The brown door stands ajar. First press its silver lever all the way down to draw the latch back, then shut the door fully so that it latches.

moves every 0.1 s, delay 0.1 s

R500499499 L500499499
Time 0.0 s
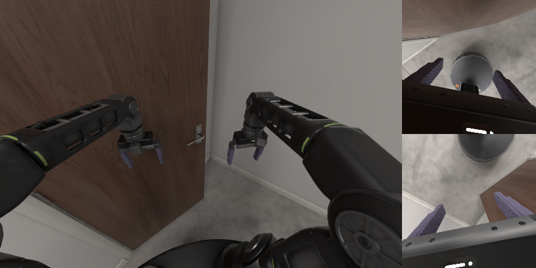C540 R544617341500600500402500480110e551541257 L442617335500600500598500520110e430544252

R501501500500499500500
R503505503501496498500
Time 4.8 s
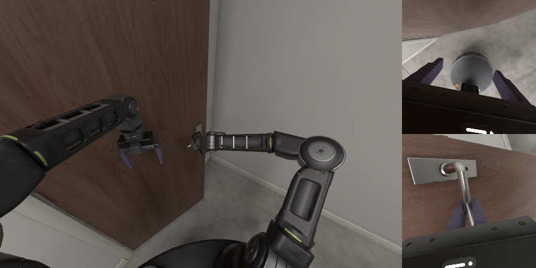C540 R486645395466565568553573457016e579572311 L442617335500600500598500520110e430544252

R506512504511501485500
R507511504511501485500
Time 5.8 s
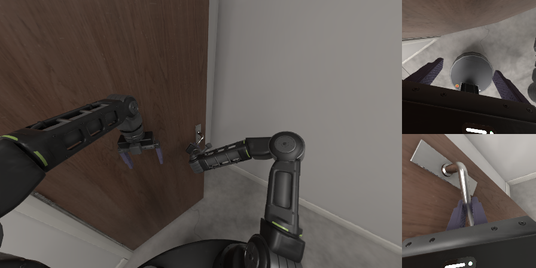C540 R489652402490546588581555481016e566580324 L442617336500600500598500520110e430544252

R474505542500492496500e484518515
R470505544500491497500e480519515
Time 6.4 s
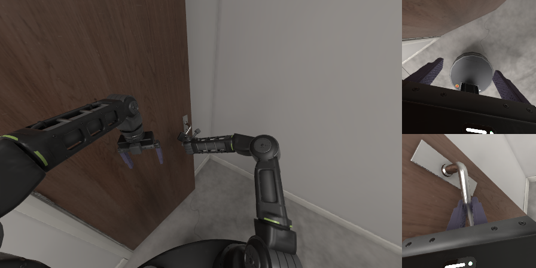C540 R466652428473546584584554497016e552592332 L443617336500600500598500520110e430544252

R477504526501493497500
R483504520501495497500
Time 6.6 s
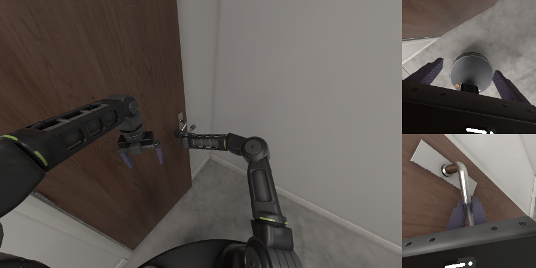C540 R458652435468546583584554502016e546596334 L443617335500600500598500520110e430544252

R489504515501496497500
R494504511
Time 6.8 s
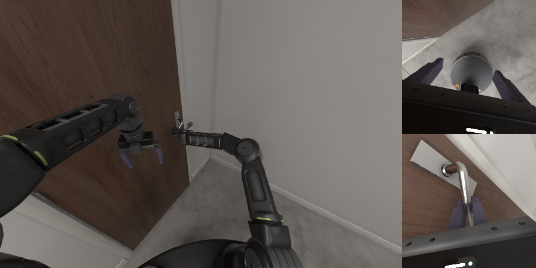C540 R453652439465547581584554505016e541598334 L443617335500600500598500520110e430544252

R498504508502498497500
R499504507
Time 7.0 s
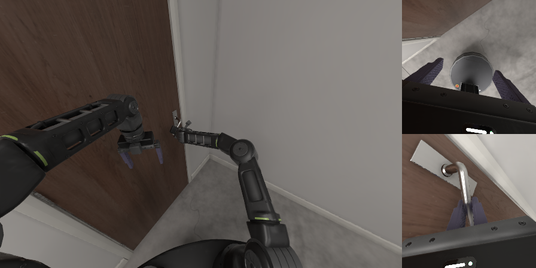C540 R451652440464547581584554507016e539599334 L443617335500600500598500520110e430544252

R500504506501499497500
hold
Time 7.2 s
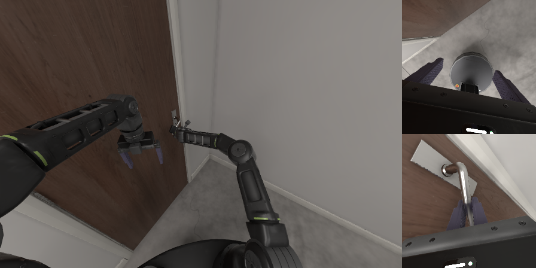C540 R450652441463546581584554507016e538599335 L442617336500600500598500520110e430544252

hold
R499501502494499501500
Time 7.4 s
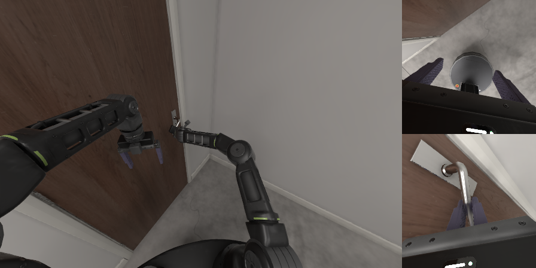C540 R450652441463546581584554507016e538599335 L442617336500600500598500520110e430544252

R497498498488499506500 L500500500
R495494495485500510500
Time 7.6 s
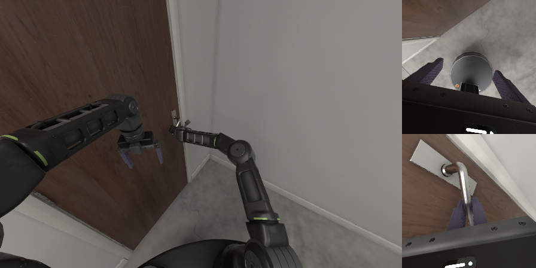C540 R450652441462550577583556504016e538598334 L442617335500600500598500520110e430544252

R494492495484500511500
R494491495484500511500
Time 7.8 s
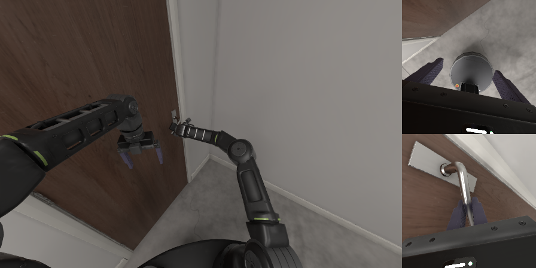C540 R449650439458557571578562497016e539598334 L442617335500600500598500520110e430544252

R495491496484500511500
R495490496485500511500
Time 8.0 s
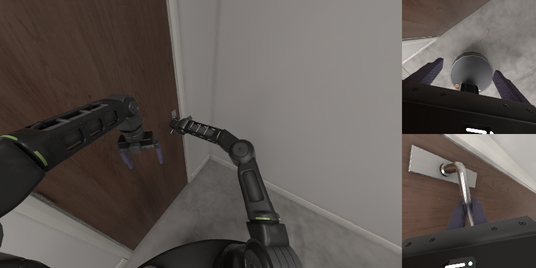C540 R448648437453562563573567489016e539600334 L442617335500600500598500520110e430544252

R495490497485501511500
R496489498485501511500
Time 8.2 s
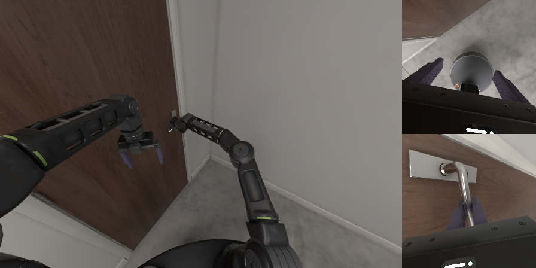C540 R447646436448565555568571481016e538602335 L442617335500600500598500520110e430544252

R496489498485501511500
R497491499489501509500
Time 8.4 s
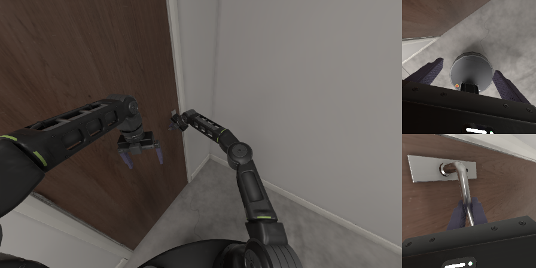C540 R446643435442567547562573472016e534604335 L443617335500600500598500520110e430544252

R498495500493501506500
R501497498496502504500
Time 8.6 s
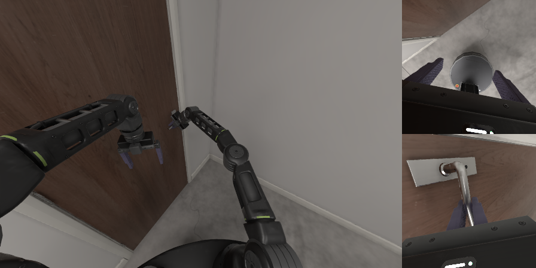C540 R446641434439567542558574466016e532605334 L443617335500600500598500520110e430544251

R504498496498503502500
R504498496
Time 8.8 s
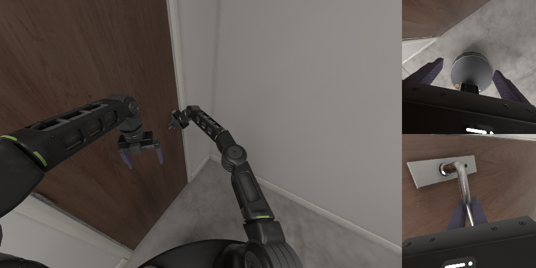C540 R447641434438567541557574465016e535605334 L443617335500600500598500520110e430544251

R503498497498502502500
L501499498
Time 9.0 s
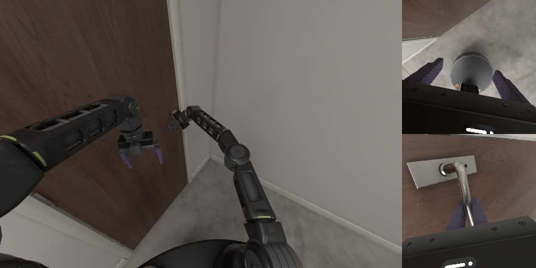C541 R447641433438567542557574465016e535604334 L443617335500600500598500520110e430544250

hold
R503498497498502502539
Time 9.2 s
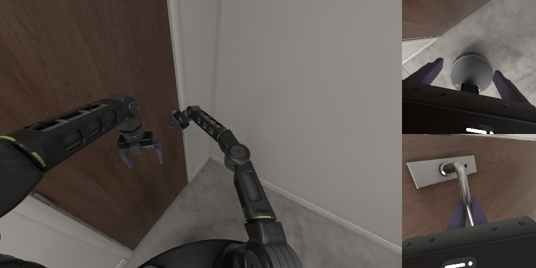C541 R447641433438567541557574465016e535604334 L443617335500600500598500520110e430544250

R502499498
R501499498
R500499499498501502500
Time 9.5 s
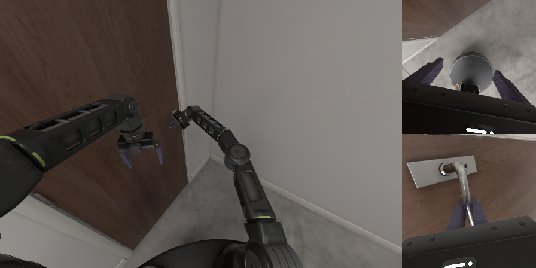C541 R447641434438567541557574465016e535605334 L443617335500600500598500520110e430544251

hold
R501498499
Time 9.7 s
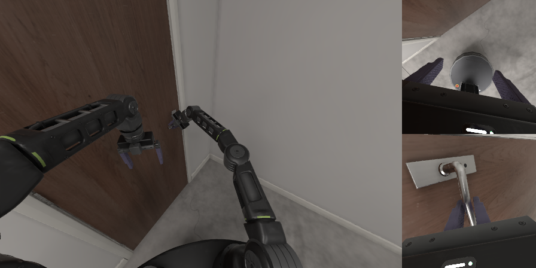C540 R447641434438567541556574464031e534605334 L443617335500600500598500520110e430544251

R502496498500501500540
R507491495500500500540
